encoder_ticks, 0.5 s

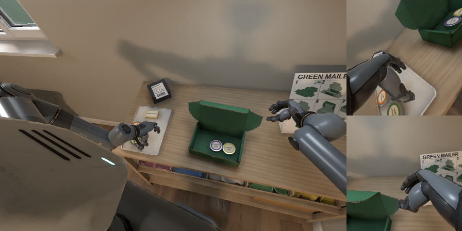R joints 33 74 -52 110 59 -28 71, 612 -204 1009, 4 61 -79, 99 -11 -3, 29, tips 16 24 124, 26 69 125, 6 70 125, -13 40 66. L joints 59 91 -123 125 -26 -35 122, 387 281 861, 0 0 -100, -99 12 0, 70, tips 17 -3 124, 28 -90 125, 6 -90 125, -13 -40 67. Torso joints 752. Base. Camera 112 -113 1649, 45 36 -82, 44 -89 -15
2424,2887,1461,3302,2716,1732,2856,29,16,24,124,26,69,125,6,70,125,-13,40,66,2716,3084,646,3469,1756,1647,3431,70,17,-3,124,28,-90,125,6,-90,125,-13,-40,67,752,0,0,2048

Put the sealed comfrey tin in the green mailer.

2425,2887,1461,3301,2718,1732,2855,29,17,24,124,25,70,125,6,70,125,-13,40,66,2610,3236,720,3370,1448,1827,3676,70,17,-4,124,28,-90,125,6,-90,125,-13,-40,66,752,0,0,2048
